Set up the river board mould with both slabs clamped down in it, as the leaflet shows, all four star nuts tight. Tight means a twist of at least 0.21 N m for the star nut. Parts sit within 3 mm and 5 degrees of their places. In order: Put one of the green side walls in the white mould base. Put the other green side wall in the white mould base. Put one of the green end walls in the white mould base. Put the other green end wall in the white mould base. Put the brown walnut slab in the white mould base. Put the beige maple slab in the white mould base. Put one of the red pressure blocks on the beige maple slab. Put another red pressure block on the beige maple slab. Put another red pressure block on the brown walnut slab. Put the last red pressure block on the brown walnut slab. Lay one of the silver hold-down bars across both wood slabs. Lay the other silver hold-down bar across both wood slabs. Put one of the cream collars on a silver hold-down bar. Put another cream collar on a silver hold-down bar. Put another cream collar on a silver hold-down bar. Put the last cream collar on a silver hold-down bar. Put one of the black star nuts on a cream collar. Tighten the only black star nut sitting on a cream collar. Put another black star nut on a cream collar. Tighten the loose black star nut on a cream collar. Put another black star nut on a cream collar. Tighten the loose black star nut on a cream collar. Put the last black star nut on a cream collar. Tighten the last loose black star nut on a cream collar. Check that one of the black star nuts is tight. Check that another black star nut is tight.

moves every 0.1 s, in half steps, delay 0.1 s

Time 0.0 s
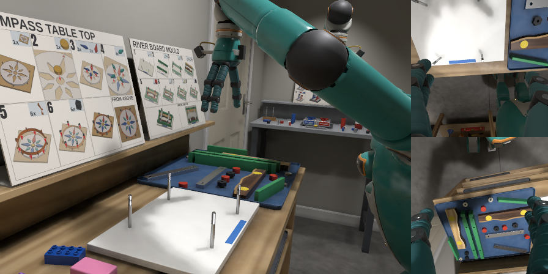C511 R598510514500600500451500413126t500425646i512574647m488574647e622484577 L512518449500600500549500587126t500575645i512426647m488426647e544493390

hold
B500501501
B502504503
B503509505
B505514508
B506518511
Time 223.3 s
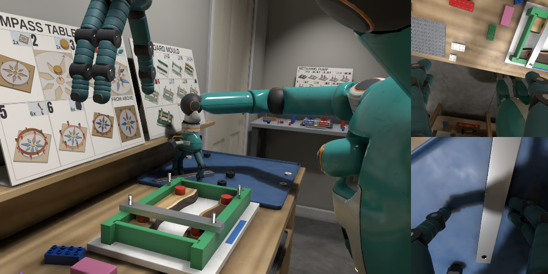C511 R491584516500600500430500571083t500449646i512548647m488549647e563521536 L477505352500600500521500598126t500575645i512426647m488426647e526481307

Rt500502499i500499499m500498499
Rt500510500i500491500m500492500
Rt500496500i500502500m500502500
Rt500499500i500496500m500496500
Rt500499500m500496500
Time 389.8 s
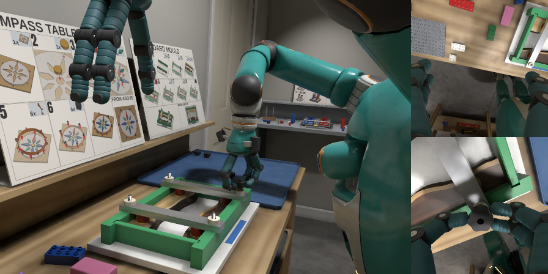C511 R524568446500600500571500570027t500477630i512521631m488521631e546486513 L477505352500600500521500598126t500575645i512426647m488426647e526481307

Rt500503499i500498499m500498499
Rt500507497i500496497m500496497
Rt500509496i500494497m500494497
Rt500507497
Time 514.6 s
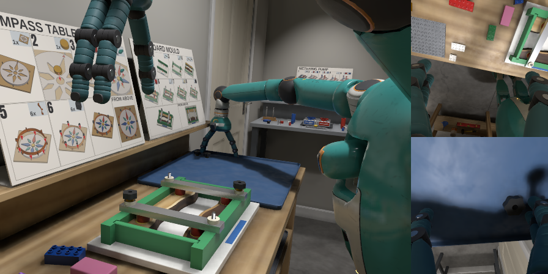C511 R519580591500600500409500541126t500425646i512574646m488574646e576512544 L477505352500600500521500598126t500575645i512426647m488426647e526481307

R500506500
R499508498
R500510500498500501500
R500510500
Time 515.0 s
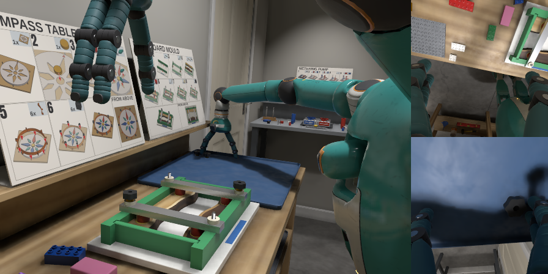C511 R519582591500600500409500541126t500425646i512574646m488574646e576513544 L477505352500600500521500598126t500575645i512426647m488426647e526481307

R500510500
R500510500
R501508502
R500504500
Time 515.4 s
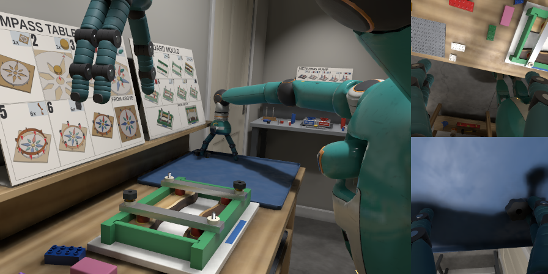C511 R520584592500600500409500541126t500425646i512574646m488574646e576514544 L477505352500600500521500598126t500575645i512426647m488426647e526481307

R500502500
hold
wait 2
Rt500502501i500498501m500498501
Rt500507502i500494502m500495502
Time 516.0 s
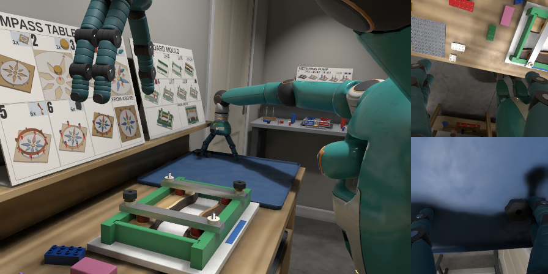C511 R520584592499600500409500541126t500425646i512574646m488574646e576514544 L477505352500600500521500598126t500575645i512426647m488426647e526481307

Rt500502501i500498501m500498501
Rt500506502i500495502m500495502
Rt500509502i500492502m500492502
Rt500512503i500490503m500490503
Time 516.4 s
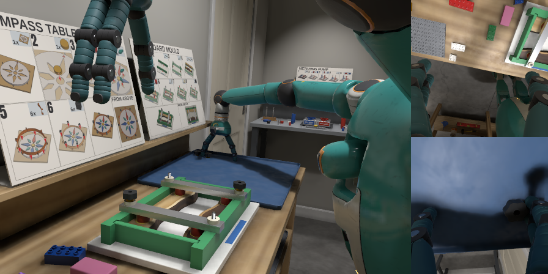C511 R520584592499600500409500541125t500429647i512571648m488571648e576514544 L477505352500600500521500598126t500575645i512426647m488426647e526481307

Rt500510502
Rt500507501i500495501m500495501
Rt500503500i500498500m500498500
Rt500503500i500497500m500497500
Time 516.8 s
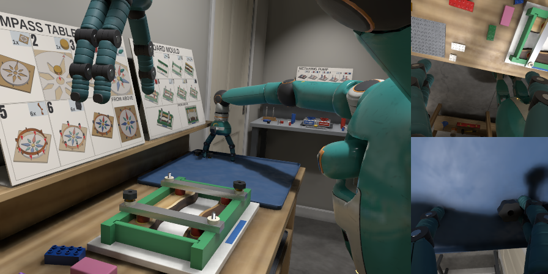C511 R520584592500600500409500541105t500440650i512561650m488562650e576514544 L477505352500600500521500598126t500575645i512426647m488426647e526481307

Rt500504499i500497499m500497499
Rt500505499i500496499m500496499
Rt500505499i500496499m500496499
Rt500505499i500495499m500495499
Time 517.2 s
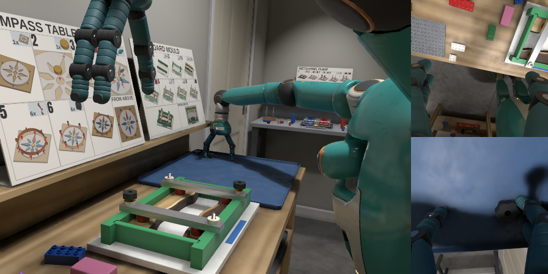C511 R520584592500600500409500541096t500444649i512557650m488558650e576514544 L477505352500600500521500598126t500575645i512426647m488426647e526481307

Rt500506499i500495499m500495499
Rt500506499i500494499m500494499
Rt500506498i500494499m500494499
Rt500506498i500493499m500493499
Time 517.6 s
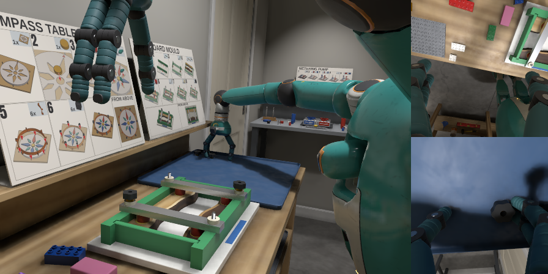C511 R520584592499600500409500541083t500451648i512551649m488551649e576514544 L477505352500600500521500598126t500575645i512426647m488426647e526481307

Rt500506498m500494499
hold
Rt500491499i500505499m500505499
Rt500485500i500511499m500511499
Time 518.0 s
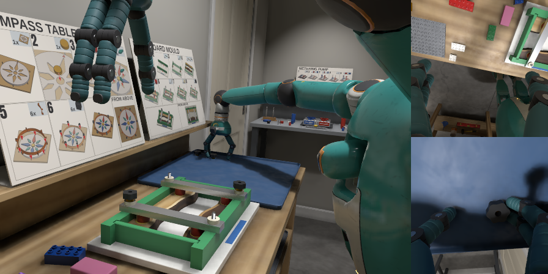C511 R520584592499600500409500541070t500458646i512545648m488545648e576514544 L477505352500600500521500598126t500575645i512426647m488426647e526481307

hold
hold
hold
hold
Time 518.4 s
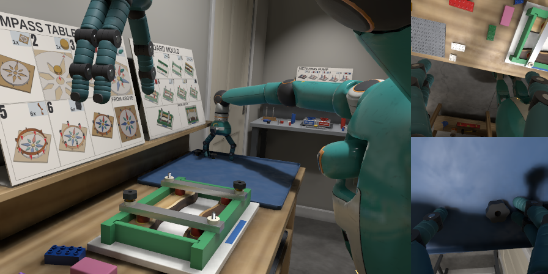C511 R520584592499600500409500541094t500444646i512554647m488554647e576514544 L477505352500600500521500598126t500575645i512426647m488426647e526481307

hold
Rt500507499i500495500m500495500
Rt500506500
hold
Ri500495500m500495500
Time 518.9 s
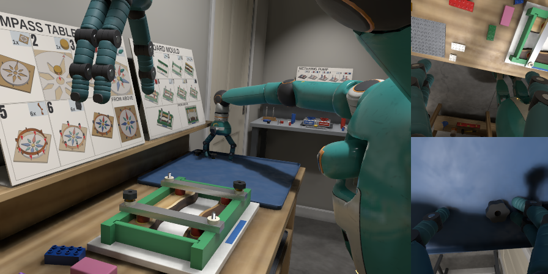C511 R520584592499600500409500541086t500449646i512551647m488551647e576514544 L477505352500600500521500598126t500575645i512426647m488426647e526481307

Ri500495500m500495500
hold
Rt500502499
Rt500503499
Rt500501500i500498500m500498500
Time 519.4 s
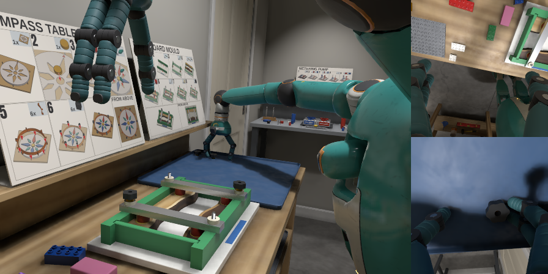C511 R520584592499600500409500541079t500451645i512547647m488547647e576514544 L477505352500600500521500598126t500575645i512426647m488426647e526481307

Rt500506500i500494500m500494500
Rt500504500i500496500m500496500
Rt500504500
Rt500501500i500498500m500498500
Rt500501500i500500499m500499500
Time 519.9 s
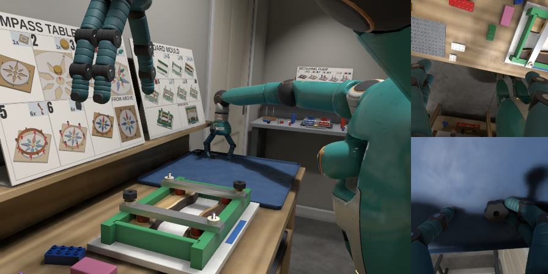C511 R520584592499600500409500541070t500455645i512543647m488543647e576514544 L477505352500600500521500598126t500575645i512426647m488426647e526481307

Ri500499500
Rt500505500i500496500m500496500
Rt500503500i500497500m500497500
Rt500504500i500497500m500497500
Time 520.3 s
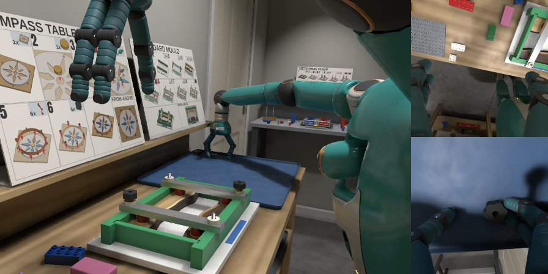C511 R520584592499600500409500541066t500458645i512540646m488541647e576514544 L477505352500600500521500598126t500575645i512426647m488426647e526481307

Rt500509499i500493499m500493499
Rt500501500i500500501m500499500
Rt500501500i500499500m500499500
Rt500500501i500499500m500499500
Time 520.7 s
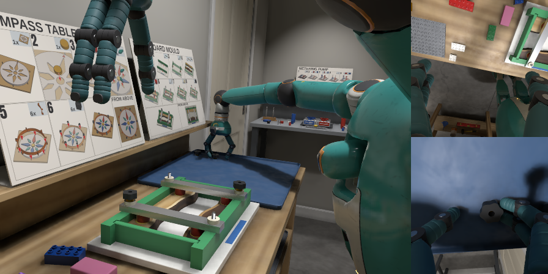C511 R520584592499600500409500541057t500463645i512537646m488536646e576514544 L477505352500600500521500598126t500575645i512426647m488426647e526481307

Rt500501500i500499500m500499500
Rt500505500i500497500m500496500
Rt500503500i500497500
Rt500504500
Rt500508498i500493499m500493499
Rt500502500i500499500m500499500
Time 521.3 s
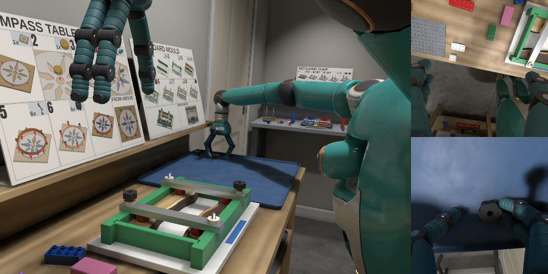C511 R520584592499600500409500541051t500466646i512534646m488534646e576514544 L477505352500600500521500598126t500575645i512426647m488426647e526481307

Rt500499500i500499500
hold
Rm500501500
hold
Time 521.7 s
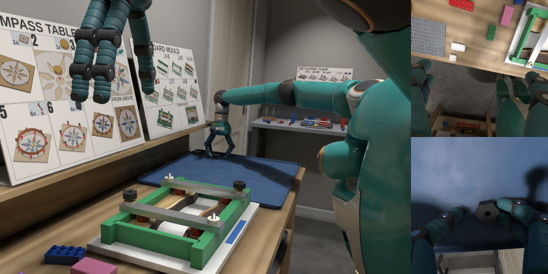C511 R520584592499600500409500541048t500467645i512532646m488532646e576514544 L477505352500600500521500598126t500575645i512426647m488426647e526481307

hold
Rt500501500i500499500m500499500
Rt500506499i500496499m500496499
Rt500501500i500499500m500499500
Rt500506499i500496500m500496500
Rt500500501i500499501m500499501
Rt500504500i500497500m500497500
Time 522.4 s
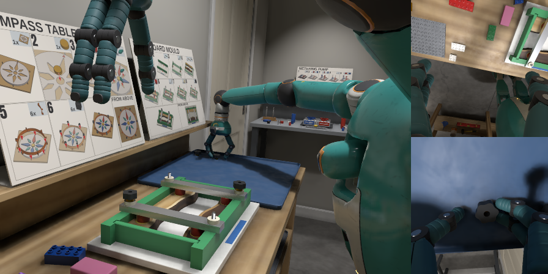C511 R520584592499600500409500541043t500470645i512530646m488530646e576514544 L477505352500600500521500598126t500575645i512426647m488426647e526481307

Rt500501501
Rt500503500i500498500m500497500
Rt500507498i500494499m500494499
Rt500502500i500499500m500499500
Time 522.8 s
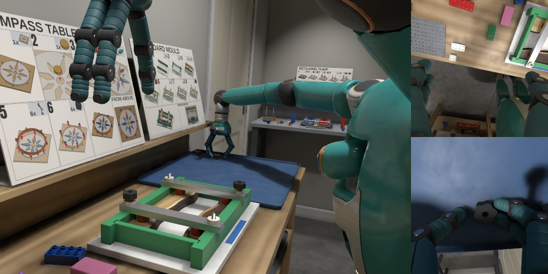C511 R520584592499600500409500541038t500473645i512527646m488528646e576514544 L477505352500600500521500598126t500575645i512426647m488426647e526481307

Rt500505499i500496500m500496500
Rt500502501i500497501m500496501
Rt500503501
Rt500503501i500496500m500496500
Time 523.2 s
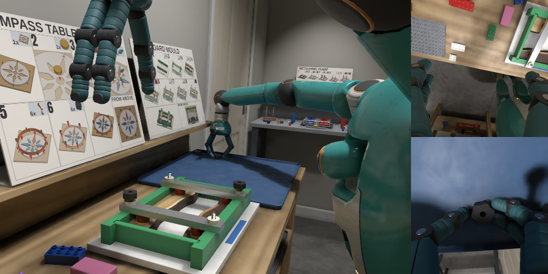C511 R520584592499600500409500541029t500478645i512524646m488524646e576514544 L477505352500600500521500598126t500575645i512426647m488426647e526481307

Rt500504501i500495500m500495500
Rt500501500i500495500m500494500
Rt500503498i500498499m500497499
R500500500t500509497i500495498m500494498
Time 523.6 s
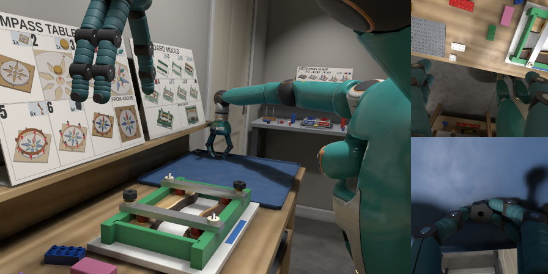C511 R520584592499600500409500541024t500479646i512520647m488520647e576514544 L477505352500600500521500598126t500575645i512426647m488426647e526481307

Rt500514495i500492497m500492497
Rt500514495i500491497m500491497
Ri500490497m500490496
Rt500513495
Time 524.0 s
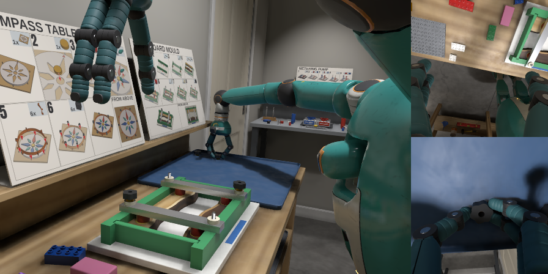C511 R520584592500600500409500541022t500481645i512520646m488520647e576514544 L477505352500600500521500598126t500575645i512426647m488426647e526481307

hold
hold
R502492499
R504482495
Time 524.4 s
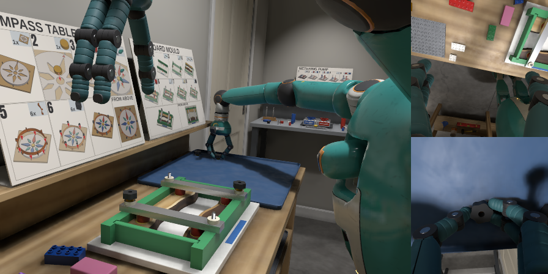C511 R520584592500600500409500541022t500481645i512520646m488520646e576514544 L477505352500600500521500598126t500575645i512426647m488426647e526481307

R512468487500494500500
R519456475502488499500
R526452458502478499500
R529454442499468498500
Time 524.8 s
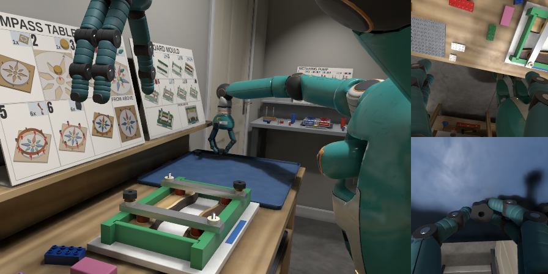C511 R523576588500600501406499535022t500481645i512520646m488520646e583508546 L477505352500600500521500598126t500575645i512426647m488426647e526481307

R527458439497462499500
R520464443498462501500
R511470447498464501500
R505476453499464498500
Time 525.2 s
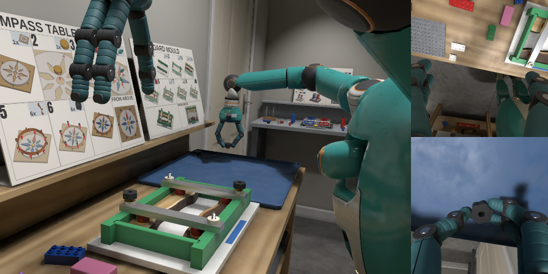C511 R528567574499600501400499508022t500481645i512520646m488519646e597500549 L477505352500600500521500598126t500575645i512426647m488426647e526481307

R498480456499462498500
R492482457497462499500
R490486458497464499500
R488488459500464500500
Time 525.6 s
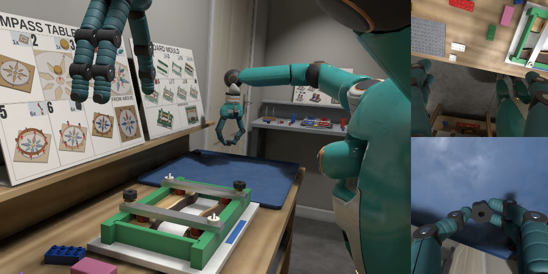C511 R527563565500600500402500479022t500481645i512520646m488519646e600497548 L477505352500600500521500598126t500575645i512426647m488426647e526481307

R486490460500464500500
R487492462500464500500
R487494462500464500500
R485494463497464499500e487494497
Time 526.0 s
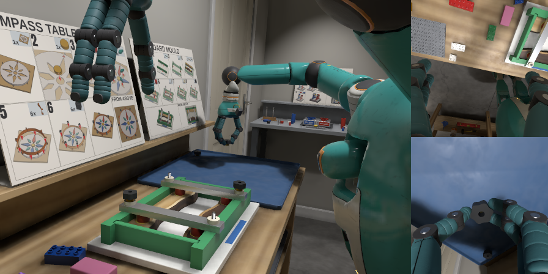C511 R524561556500600501412500453022t500481645i512520646m488519646e599497548 L477505352500600500521500598126t500575645i512426647m488426647e526481307

R484494461497462499500
R484492459500462500500
R486496460500464500500
R485492463500464500500
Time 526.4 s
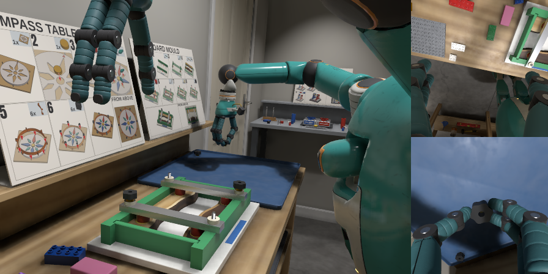C511 R521560547500600500429500430022t500481645i512520646m488519646e596497548 L477505352500600500521500598126t500575645i512426647m488426647e526480307

R485492463500464500500
R485492463500464500500
R485492463500464500500
R484494463500464500500
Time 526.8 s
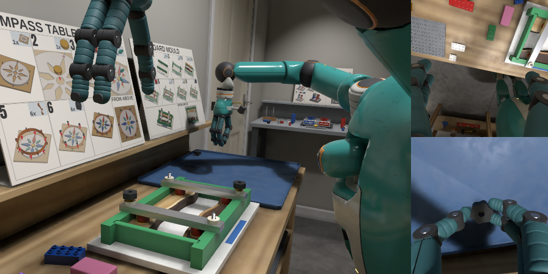C511 R518558539500600500451500413022t500481645i512520646m488519646e592497547 L477505352500600500521500598126t500575645i512426647m488426647e526480307

R484494463500462500500
R484494463500462500500
R485492463498464501500
R485492463498464501500e478496493
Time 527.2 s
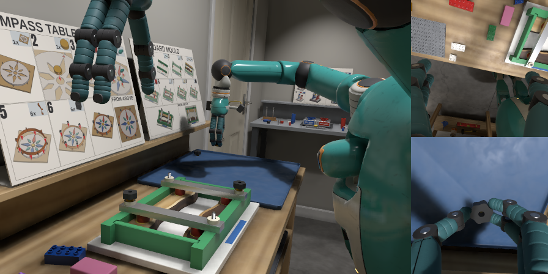C511 R514556530500600500478500402022t500481645i512520646m488519646e588498546 L477505352500600500521500598126t500575645i512426647m488426647e526480307

R484492461500464500500
R484492461500464500500
R484492463500464500500
R482492464500464500500
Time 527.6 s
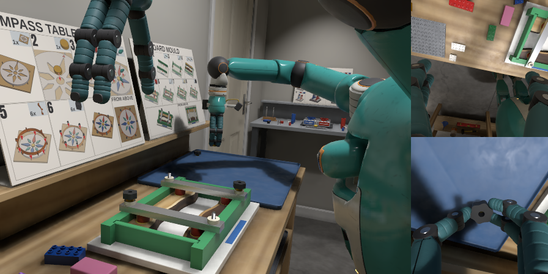C511 R511555522500600500506500400022t500481645i512520646m488519646e583498545 L477505352500600500521500598126t500575645i512426647m488426647e526481307

R484492463500464500500
R485492463500464500500
R485494463500462500500
R485494463500464500500
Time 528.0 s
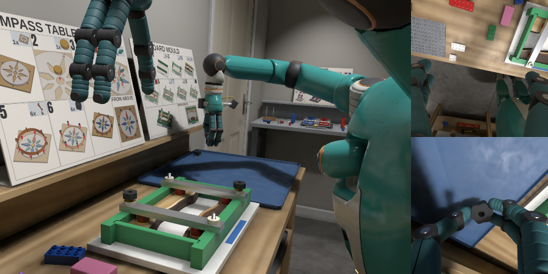C511 R507553514500600500534500406022t500481645i512520646m488519646e577499542 L477505352500600500521500598126t500575645i512426647m488426647e526481307

R485492463500464500500
R483494462500464500500e472496485
R483496462500464500500
R484496459500464500500
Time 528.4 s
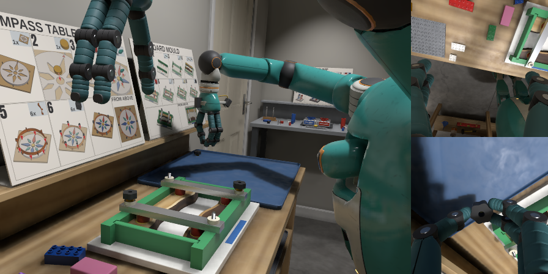C511 R504552505500600500559500419022t500481645i512520646m488519646e571499539 L477505352500600500521500598126t500575645i512426647m488426647e526481307

R481494458500462500500
R478496457500462500500
R475498456500464500500
R475498456500464500500
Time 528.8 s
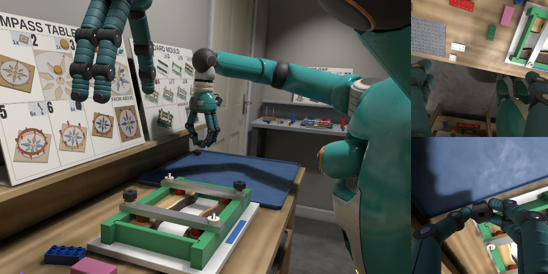C511 R499551496500600500580500439022t500481645i512520646m488519646e563499535 L477505352500600500521500598126t500575645i512426647m488426647e526481307

R476498454500464500500
R476498454498464501500
R474498453498464501500e467498470
R474500453500464500500
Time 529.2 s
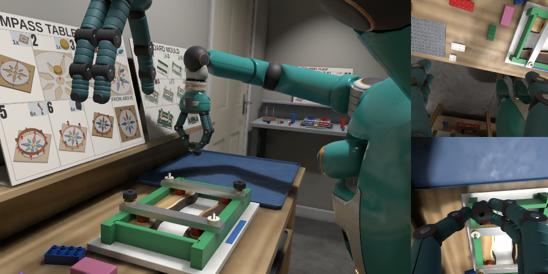C511 R494550486500600500593500464022t500481645i512520646m488519646e555501529 L477505352500600500521500598126t500575645i512426647m488426647e526481307

R474502453500464500500
R472502454501464502500
R470500455501464502500
R471502452500462500500
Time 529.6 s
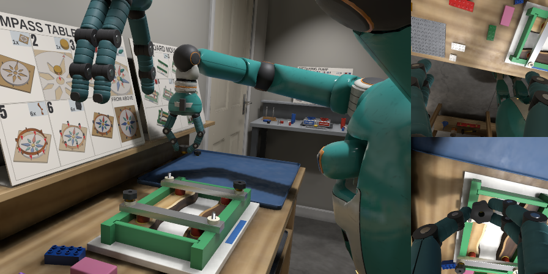C511 R487551475500600500600500491022t500481645i512520646m488519646e547501521 L477505352500600500521500598126t500575645i512426647m488426647e526481307

R474504453500462500500
R474510457500466500500
R480526470498476501500
R488542481499484503500e491516487
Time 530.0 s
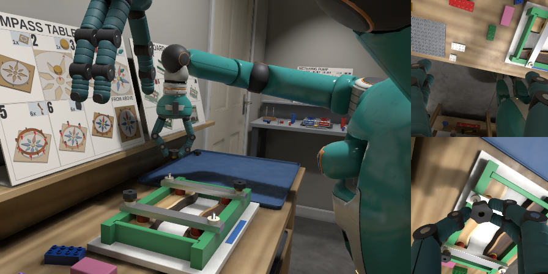C511 R481552465501600500598499518022t500481645i512520646m488519646e540502511 L477505352500600500521500598126t500575645i512426647m488426647e526481307

R494538492
R497524499
R500514500
hold
